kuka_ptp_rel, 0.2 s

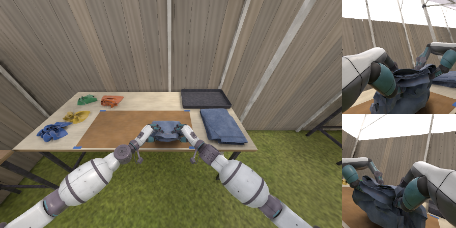R joints 14 38 -36 114 -7 -7 59, 590 -24 962, 50 64 -58, 63 18 75, 7, tips 20 36 154, 30 62 155, 6 65 155. L joints 16 45 -39 114 119 5 -61, 592 69 961, 51 -64 -57, -63 18 -76, 8, tips 21 -36 154, 31 -64 155, 6 -65 155. Torso joints 564. Base. Head 0 42. Camera 118 0 1551, 74 0 -67, 0 -100 0

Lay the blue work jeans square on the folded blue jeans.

R: PTP_REL {A1 2.94, A2 1.41, A3 -1.57, A4 0.60, A5 2.07, A6 -2.37, A7 1.30}
R: GRIP(0.0)
L: PTP_REL {A1 5.34, A2 3.00, A3 -5.05, A4 0.57, A5 7.59, A6 3.03, A7 -2.87}
L: GRIP(0.0)
SET_torso({t1 -1.0})
